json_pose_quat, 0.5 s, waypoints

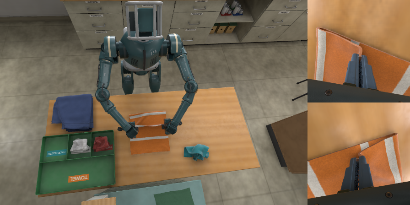R 504 -120 46, -39 0 -92, -92 1 39, 4. L 506 139 46, -39 0 -92, 92 0 -39, 3. Base. Camera 828 -96 1323, -37 12 -92, 12 99 8
{"right": {"position": [0.504, -0.120, 0.046], "rotation": [0.142, 0.692, -0.695, -0.138], "gripper": 0.004}, "left": {"position": [0.506, 0.139, 0.046], "rotation": [0.140, -0.692, -0.695, 0.139], "gripper": 0.003}, "base": [0.000, 0.000, 0.000]}

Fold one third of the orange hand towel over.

{"right": {"position": [0.517, -0.121, 0.028], "rotation": [0.147, 0.691, -0.693, -0.145], "gripper": 0.000}, "left": {"position": [0.519, 0.140, 0.028], "rotation": [0.149, -0.690, -0.694, 0.142], "gripper": 0.005}}
